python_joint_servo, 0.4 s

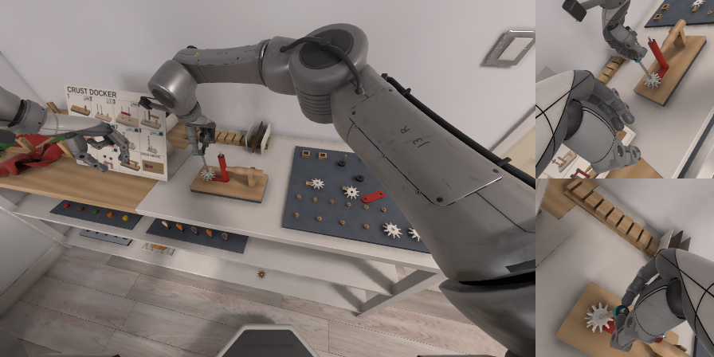R joints 110 5 -95 49 -84 75 -101, 630 218 144, -23 6 -97, 94 -22 -24, 5, tips 17 36 122, 19 66 123, 7 49 68, -11 46 61. L joints 120 107 -129 108 -55 43 145, 511 407 203, 0 0 -100, -78 62 0, 30, tips 15 -28 135, 26 -74 136, 7 -74 135, -11 -44 71. Torso joints 631. Base. Head 0 46. Camera 136 4 531, 70 0 -72, 0 -100 0
right.servo_j([1.917, 0.091, -1.653, 0.851, -1.469, 1.313, -1.764])
right.gripper.move(0.005)
right.move_thumb(0.017, 0.036, 0.122)
right.move_index(0.019, 0.066, 0.123)
right.move_middle(0.007, 0.049, 0.068)
right.move_ring(-0.011, 0.046, 0.061)
left.servo_j([2.095, 1.864, -2.260, 1.877, -0.960, 0.754, 2.530])
left.gripper.move(0.030)
left.move_thumb(0.015, -0.028, 0.135)
left.move_index(0.026, -0.074, 0.136)
left.move_middle(0.007, -0.074, 0.135)
left.move_ring(-0.011, -0.044, 0.071)
torso.move(0.631)
base.move(0.000, 0.000, 0.000)
head.move(0.002, 0.797)

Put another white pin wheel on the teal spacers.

right.gripper.move(0.019)
right.move_thumb(0.016, 0.025, 0.122)
right.move_index(0.017, 0.077, 0.123)
right.move_middle(0.007, 0.048, 0.074)
right.move_ring(-0.011, 0.045, 0.066)
head.move(0.003, 0.797)
